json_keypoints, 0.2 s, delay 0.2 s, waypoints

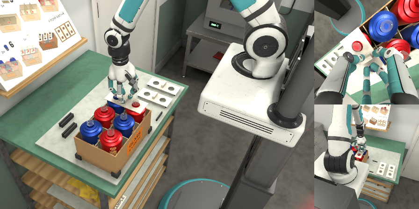R 482 101 218, -12 2 -99, 99 0 -12, 22, tips 0 -21 147, 35 -11 147, 11 15 146, -11 15 146, -35 -11 147. Base. Camera 42 810 967, 28 -67 -69, -89 -44 6
{"arm": {"points": [496.3, 99.1, 337.5, 461.3, 101.1, 220.8, 503.3, 101.1, 215.9], "thumb": [0.0, -20.7, 147.1], "index": [34.6, -11.1, 146.9], "middle": [10.5, 15.2, 146.3], "ring": [-10.5, 15.0, 146.1], "little": [-35.0, -11.5, 146.8]}, "base": [0.0, 0.0, 0.000]}

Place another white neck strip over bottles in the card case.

{"arm": {"points": [492.7, 62.4, 402.3, 457.6, 63.6, 285.6, 499.3, 63.5, 280.6], "thumb": [0.0, -21.0, 147.4], "index": [34.5, -11.6, 147.2], "middle": [10.5, 15.4, 146.3], "ring": [-10.1, 14.6, 146.4], "little": [-34.6, -11.1, 147.4]}, "base": [0.0, 0.8, 0.000]}
